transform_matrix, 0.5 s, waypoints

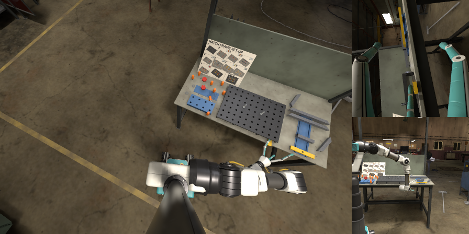R 272 -791 829, 62 -78 -9, 43 43 -80, 175, tips 0 -96 200, 84 48 199, -83 48 199. Base. Camera 30 -7 1962, 36 4 -93, 11 -99 -1
matrix: -0.656 0.427 0.622 0.272 -0.458 0.430 -0.778 -0.791 -0.600 -0.796 -0.087 0.829; gripper: 0.175; thumb: 0.000 -0.096 0.200; index: 0.084 0.048 0.199; middle: -0.083 0.048 0.199
base: 0.000 0.000 0.000

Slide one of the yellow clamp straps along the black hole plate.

matrix: -0.658 0.425 0.622 0.286 -0.457 0.431 -0.778 -0.795 -0.599 -0.796 -0.090 0.828; gripper: 0.174; index: 0.083 0.048 0.199; middle: -0.083 0.049 0.199
